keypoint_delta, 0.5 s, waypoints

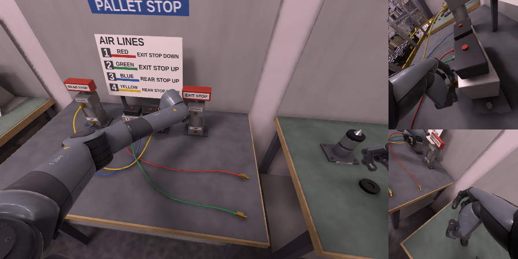R 428 347 206, 0 100 1, -21 -1 98, 15, tips 17 24 108, 26 68 109, 6 44 75, -13 40 67. L -194 578 585, 0 99 11, 98 -2 21, 0, tips 16 -36 106, 25 -56 109, 6 -44 65, -13 -41 58. Base. Head 14 44. Camera 618, 0 69 72, 100 0 0

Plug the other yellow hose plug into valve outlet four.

R501501502501500495499500504t500500500i500500500m500500500r500500500 L505500510501500500500500500t504489494i499514492m500499499r500499499 B500500500 E499500
